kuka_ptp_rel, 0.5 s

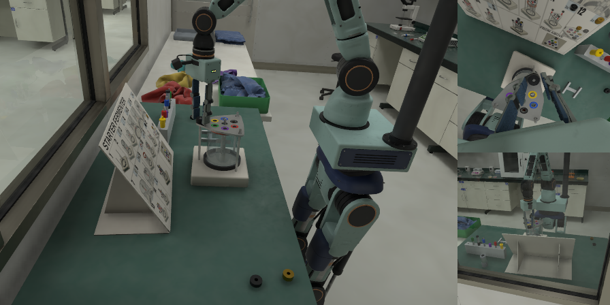R joints 14 22 9 112 -5 46 -43, 470 -48 207, 0 0 -100, 65 -76 0, 38. Torso joints 458. Base. Camera 451 933 642, -7 -86 -50, -100 4 8

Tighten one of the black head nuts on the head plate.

PTP_REL {A1 10.45, A2 1.16, A3 12.47, A4 -0.06, A5 -6.64, A6 0.65, A7 -54.03}
GRIP(38.6)
